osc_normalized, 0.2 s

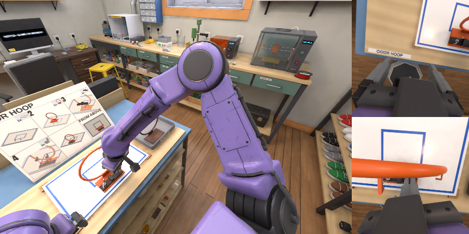R 505 -98 67, 26 13 -96, 45 -89 0, 3. L 364 101 126, 29 6 -96, 21 -98 0, 94. Base. Camera 111 -59 605, 55 -53 -64, -70 -72 0

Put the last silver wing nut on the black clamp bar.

[-0.002, -0.002, -0.035, 0.000, 0.000, 0.000, 1.00, 0.000, 0.000, 0.000, 0.000, 0.000, 0.000, -1.00, 0.000, 0.000, 0.000]
